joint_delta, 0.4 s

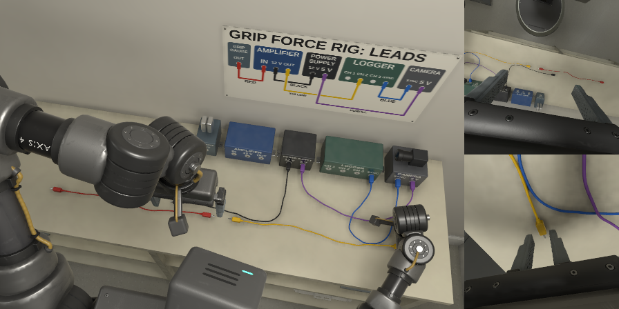R joints 15 12 25 90 -39 -105 100, 476 -484 42, 0 -25 -97, 100 2 0, 27. L joints 145 18 -89 126 -67 52 -150, 304 89 547, 0 0 -100, 0 100 0, 110. Torso joints 844. Base. Camera 57 -42 1235, 47 9 -88, 18 -98 -1

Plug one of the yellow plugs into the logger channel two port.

R495507489488501517506500 B500500500
